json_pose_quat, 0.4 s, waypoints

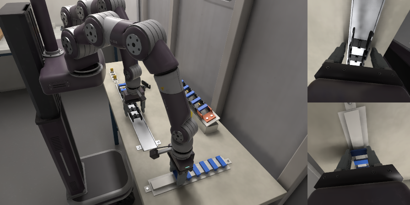R 290 -581 32, 0 0 -100, 0 100 0, 47. L 251 -178 30, 0 0 -100, -100 0 0, 76. Base. Camera 50 -938 658, 30 75 -59, 93 -36 2
{"right": {"position": [0.290, -0.581, 0.032], "rotation": [0.002, -0.002, -1.000, -0.001], "gripper": 0.047}, "left": {"position": [0.251, -0.178, 0.030], "rotation": [0.001, -0.706, 0.708, 0.001], "gripper": 0.076}, "base": [0.000, 0.000, 0.000]}

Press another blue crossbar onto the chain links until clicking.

{"right": {"position": [0.287, -0.544, 0.081], "rotation": [-0.001, 0.053, -0.999, 0.001], "gripper": 0.037}, "left": {"position": [0.267, -0.145, 0.074], "rotation": [0.001, -0.669, 0.743, 0.001]}}
